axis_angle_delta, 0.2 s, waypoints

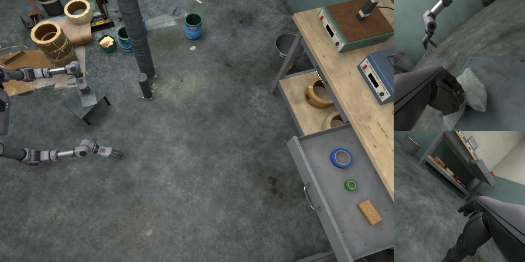R 588 -212 285, 34 -22 -91, 88 -26 39, 96, tips 15 -12 123, 26 105 124, 5 106 125, -16 106 122, -40 102 103. L 372 397 263, 0 0 -100, -15 99 0, 0, tips 15 -47 120, 22 -61 126, 5 -60 125, -11 -53 122, -30 -54 109. Base. Camera 1080 -891 2186, 7 37 -93, 98 -18 0

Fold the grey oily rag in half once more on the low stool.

right position: 0.0 0.0 0.0
left position: 0.1 -0.1 0.1; thumb: 0.6 -3.1 -1.9; index: -0.2 2.7 -1.2; middle: 0.0 1.5 -0.7; ring: 0.0 0.0 0.0; little: 0.0 0.1 0.0
base: 0.0 0.0 0.0
